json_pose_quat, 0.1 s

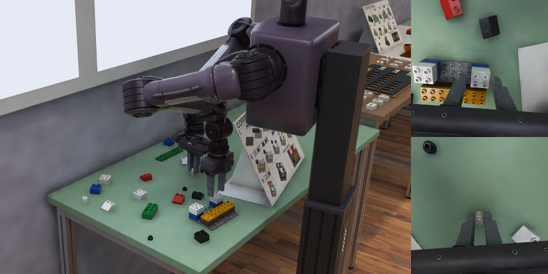R 407 -150 22, 0 0 -100, 97 -26 0, 15. L 242 20 65, 0 0 -100, -25 -97 0, 41. Base. Camera -377 1435 917, 39 -83 -40, -90 -44 4
{"right": {"position": [0.407, -0.150, 0.022], "rotation": [0.003, -0.792, -0.610, 0.000], "gripper": 0.015}, "left": {"position": [0.242, 0.020, 0.065], "rotation": [0.002, 0.992, -0.128, -0.001], "gripper": 0.041}, "base": [0.000, 0.000, 0.000]}

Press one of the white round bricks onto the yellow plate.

{"right": {"gripper": 0.000}, "left": {"position": [0.268, 0.033, 0.077], "rotation": [0.001, 0.995, -0.103, -0.001], "gripper": 0.029}}
